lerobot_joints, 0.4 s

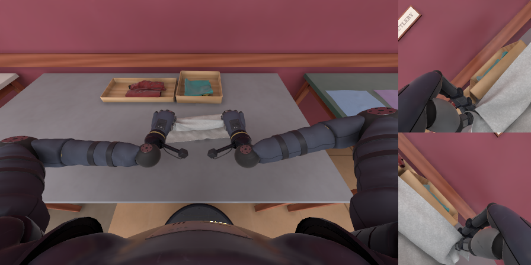R joints 80 42 -118 133 -20 -89 99, 506 -116 66, 69 -5 -73, 72 21 66, 0, tips 16 43 126, 25 52 126, 8 52 127, -10 43 56, -22 41 51. L joints 63 48 -98 133 -24 -80 88, 505 117 66, 68 0 -74, -72 21 -66, 0, tips 15 -35 125, 24 -48 125, 8 -49 127, -10 -43 56, -22 -41 51. Torso joints 605. Base. Head 0 54. Camera 123 0 506, 58 0 -81, 0 -100 0
{"right_j1.pos": 80.2, "right_j2.pos": 42.0, "right_j3.pos": -118.1, "right_j4.pos": 132.8, "right_j5.pos": -19.5, "right_j6.pos": -88.9, "right_j7.pos": 99.0, "right_grip.pos": 0, "right_thumb_x.pos": 16.1, "right_thumb_y.pos": 42.7, "right_thumb_z.pos": 125.7, "right_index_x.pos": 25.5, "right_index_y.pos": 52.1, "right_index_z.pos": 126.1, "right_middle_x.pos": 8.0, "right_middle_y.pos": 52.0, "right_middle_z.pos": 126.6, "right_ring_x.pos": -10.0, "right_ring_y.pos": 42.8, "right_ring_z.pos": 55.9, "right_little_x.pos": -21.7, "right_little_y.pos": 41.4, "right_little_z.pos": 50.8, "left_j1.pos": 62.6, "left_j2.pos": 48.4, "left_j3.pos": -98.5, "left_j4.pos": 133.4, "left_j5.pos": -23.6, "left_j6.pos": -80.3, "left_j7.pos": 87.7, "left_grip.pos": 0, "left_thumb_x.pos": 15.1, "left_thumb_y.pos": -35.1, "left_thumb_z.pos": 125.0, "left_index_x.pos": 23.8, "left_index_y.pos": -48.1, "left_index_z.pos": 125.0, "left_middle_x.pos": 8.3, "left_middle_y.pos": -48.9, "left_middle_z.pos": 126.7, "left_ring_x.pos": -10.1, "left_ring_y.pos": -43.0, "left_ring_z.pos": 56.1, "left_little_x.pos": -21.8, "left_little_y.pos": -41.4, "left_little_z.pos": 50.9, "t1.pos": 605.1, "forward.pos": 0.0, "left.pos": 0.0, "turn_left.pos": 0.0, "pan.pos": 0.1, "tilt.pos": 54.3}

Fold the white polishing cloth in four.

{"right_j1.pos": 75.4, "right_j2.pos": 40.9, "right_j3.pos": -120.9, "right_j4.pos": 131.8, "right_j5.pos": -28.3, "right_j6.pos": -92.7, "right_j7.pos": 100.4, "right_grip.pos": 0, "right_thumb_x.pos": 17.3, "right_thumb_y.pos": 66.0, "right_thumb_z.pos": 117.0, "right_index_x.pos": 21.7, "right_index_y.pos": 42.5, "right_index_z.pos": 122.5, "right_middle_x.pos": 5.7, "right_middle_y.pos": 41.2, "right_middle_z.pos": 120.9, "right_ring_x.pos": -10.2, "right_ring_y.pos": 43.1, "right_ring_z.pos": 55.8, "right_little_x.pos": -21.3, "right_little_y.pos": 41.4, "right_little_z.pos": 50.7, "left_j1.pos": 57.7, "left_j2.pos": 47.9, "left_j3.pos": -101.2, "left_j4.pos": 132.5, "left_j5.pos": -33.6, "left_j6.pos": -82.0, "left_j7.pos": 90.1, "left_grip.pos": 0, "left_thumb_x.pos": 17.0, "left_thumb_y.pos": -55.9, "left_thumb_z.pos": 117.3, "left_index_x.pos": 21.0, "left_index_y.pos": -39.6, "left_index_z.pos": 121.4, "left_middle_x.pos": 5.6, "left_middle_y.pos": -38.5, "left_middle_z.pos": 121.0, "left_ring_x.pos": -10.7, "left_ring_y.pos": -42.3, "left_ring_z.pos": 55.6, "left_little_x.pos": -21.1, "left_little_y.pos": -40.6, "left_little_z.pos": 51.6, "t1.pos": 605.1, "forward.pos": 0.0, "left.pos": 0.0, "turn_left.pos": 0.0, "pan.pos": 0.0, "tilt.pos": 54.3}
